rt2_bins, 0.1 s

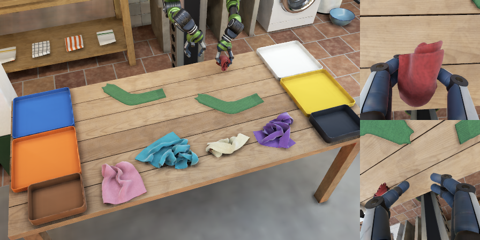R 502 -259 232, 0 0 -100, -50 -87 0, 40, tips 0 -29 145, 12 28 147, -12 28 147. L 489 -39 77, 36 -9 -93, -24 -97 0, 19, tips 0 17 145, 12 -19 146, -12 -18 146. Base. Camera 1883 -969 1393, -61 27 -74, 41 91 0

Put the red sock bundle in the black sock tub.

0 128 128 128 128 128 128 174 128 128 128 128 128 128 128 128 128 129 130 131 128 128 130 247 128 128 128 128 128 128 128 128 128 128 128 128
